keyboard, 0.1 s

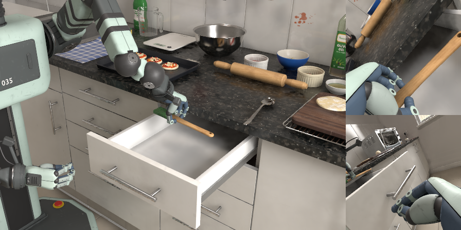R -275 611 876, 61 21 77, 78 0 -62, 0, tips 11 42 101, 17 37 103, 3 42 105, -10 42 102. L 15 557 1036, 0 100 0, -62 0 -79, 10, tips 14 -24 90, 15 -54 91, 5 -38 54, -8 -35 49. Camera 1391, 0 46 89, 100 0 0

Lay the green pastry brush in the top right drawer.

L> f9 x10
